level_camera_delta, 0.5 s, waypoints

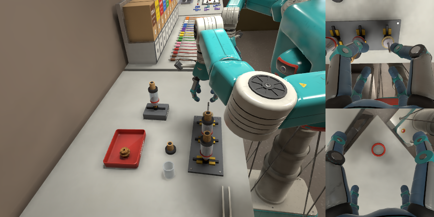R 273 468 927, 0 100 0, -20 0 -98, 126, tips 0 -73 123, 72 0 123, 0 72 123, -72 0 123. L 106 396 549, 0 100 0, -53 0 85, 52, tips 0 32 123, 33 0 124, 0 -32 123, -33 0 123. Base. Camera 564, -6 63 78, 99 10 0

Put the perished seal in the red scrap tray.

R500500500 L517568520500500500501t500500500i500500500m500500500r501500500 B500500500
